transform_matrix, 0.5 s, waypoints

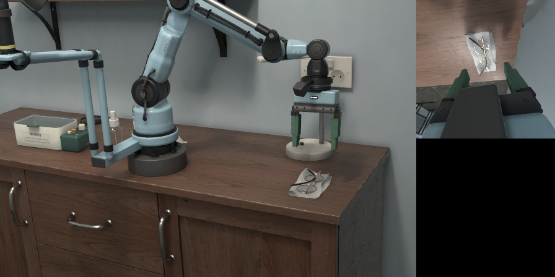R 424 38 923, 1 -15 -99, 100 9 0, 80. Camera 857 -1199 1376, -48 82 -31, 87 48 -6
matrix: -0.090 0.996 0.013 0.424 0.984 0.091 -0.154 0.038 -0.155 -0.001 -0.988 0.923; gripper: 0.080

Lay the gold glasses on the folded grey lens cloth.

done
